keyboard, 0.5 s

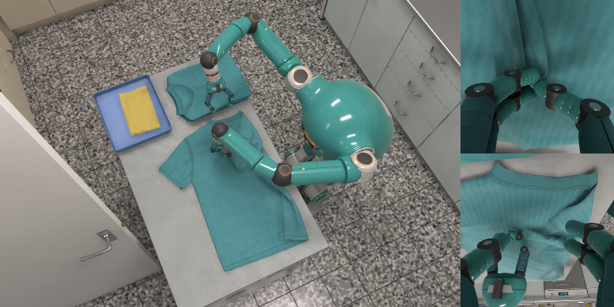R -53 1668 958, 20 88 -43, 90 0 43, 60, tips 0 -39 146, 12 38 147, -12 38 147. L -56 1767 799, -2 99 11, -90 3 -43, 0, tips 0 5 143, 12 -6 145, -12 -7 146. Base. Camera 1794, -1 92 40, 100 1 0

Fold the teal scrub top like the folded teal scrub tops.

L> d6 r25 w2 i1 thumb 0 -1 0 middle 0 1 0
